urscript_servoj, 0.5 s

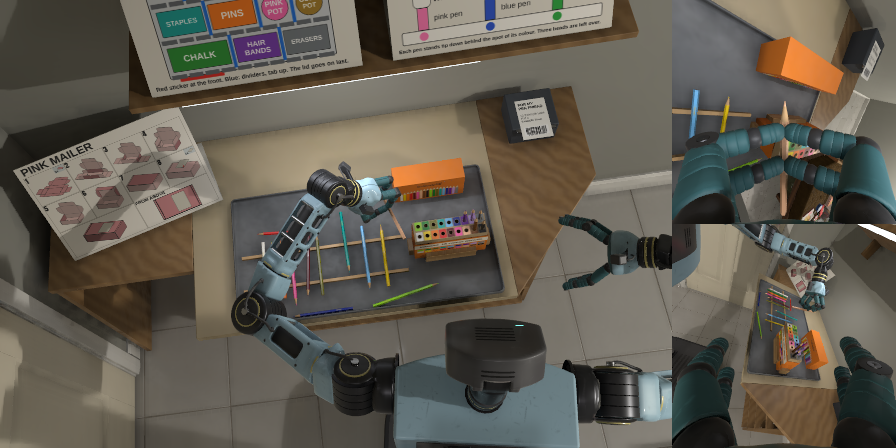R joints 10 61 21 129 -54 80 -156, 356 -181 318, 15 88 -44, 87 10 49, 112, tips 19 -66 131, 19 66 131, -19 66 131, -19 -66 131. L joints 56 57 -45 101 -86 77 -28, 529 197 168, 24 -54 -81, 39 -71 59, 0, tips 19 7 108, 19 -7 108, -19 -7 108, -19 7 108. Torso joints 605. Base. Camera -169 115 1729, 38 12 -92, 6 -99 -10
servoj([0.1660, 1.0720, 0.3735, 2.2597, -0.9444, 1.3995, -2.7253]) # right
rq_move(0) # right
set_thumb([0.019, -0.066, 0.131]) # right
set_index([0.019, 0.066, 0.131]) # right
set_middle([-0.019, 0.066, 0.131]) # right
set_ring([-0.019, -0.066, 0.131]) # right
servoj([0.9844, 1.0006, -0.7821, 1.7554, -1.5006, 1.3487, -0.4835]) # left
rq_move(255) # left
set_thumb([0.019, 0.007, 0.108]) # left
set_index([0.019, -0.007, 0.108]) # left
set_middle([-0.019, -0.007, 0.108]) # left
set_ring([-0.019, 0.007, 0.108]) # left
set_torso([0.605])
set_base([0.000, 0.000, 0.0000])

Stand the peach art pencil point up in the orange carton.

servoj([0.1667, 1.0732, 0.3725, 2.2597, -0.9448, 1.3989, -2.7247]) # right
servoj([0.7248, 1.0789, -0.5918, 1.9173, -1.2945, 1.0166, -1.2114]) # left
set_thumb([0.019, 0.002, 0.104]) # left
set_index([0.019, 0.000, 0.102]) # left
set_middle([-0.019, 0.000, 0.103]) # left
set_ring([-0.019, 0.000, 0.102]) # left
set_base([0.000, 0.000, 0.0001])
